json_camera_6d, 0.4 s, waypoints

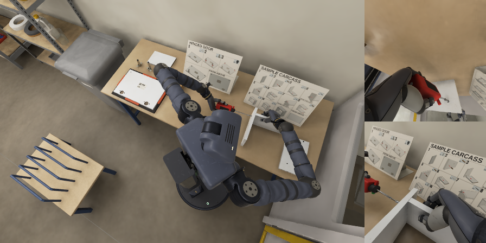R 532 -23 1227, -27 21 94, 27 -92 28, 9, tips 17 33 124, 22 58 126, 2 56 125, -12 53 122, -28 53 110. L 302 -98 1307, 91 34 -24, 8 -72 -69, 35, tips 19 -23 124, 20 -73 125, 5 -72 125, -13 -62 120, -27 -67 109. Base. Camera 1282, -11 -40 -91
{"right": {"position": [0.532, -0.023, 1.227], "rotation": [-0.922, -0.334, -0.195, 0.273, -0.920, 0.280], "gripper": 0.009, "thumb": [0.017, 0.033, 0.124], "index": [0.022, 0.058, 0.126], "middle": [0.002, 0.056, 0.125], "ring": [-0.012, 0.053, 0.122], "little": [-0.028, 0.053, 0.110]}, "left": {"position": [0.302, -0.098, 1.307], "rotation": [0.410, -0.609, 0.679, 0.083, -0.716, -0.693], "gripper": 0.035, "thumb": [0.019, -0.023, 0.124], "index": [0.020, -0.073, 0.125], "middle": [0.005, -0.072, 0.125], "ring": [-0.013, -0.062, 0.120], "little": [-0.027, -0.067, 0.109]}, "base": [0.000, 0.000, 0.000]}

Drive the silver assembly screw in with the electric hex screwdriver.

{"right": {"position": [0.532, -0.015, 1.240], "rotation": [-0.921, -0.339, -0.192, 0.277, -0.916, 0.290], "gripper": 0.000, "thumb": [0.022, 0.078, 0.096], "index": [0.019, 0.030, 0.112], "middle": [0.005, 0.043, 0.118], "ring": [-0.011, 0.045, 0.119], "little": [-0.028, 0.053, 0.110]}, "left": {"position": [0.297, -0.102, 1.309], "rotation": [0.414, -0.609, 0.677, 0.081, -0.716, -0.694], "gripper": 0.020, "thumb": [0.021, -0.067, 0.104], "index": [0.020, -0.041, 0.113], "middle": [0.005, -0.054, 0.118], "ring": [-0.012, -0.061, 0.120], "little": [-0.027, -0.067, 0.109]}, "base": [0.000, 0.000, 0.000]}
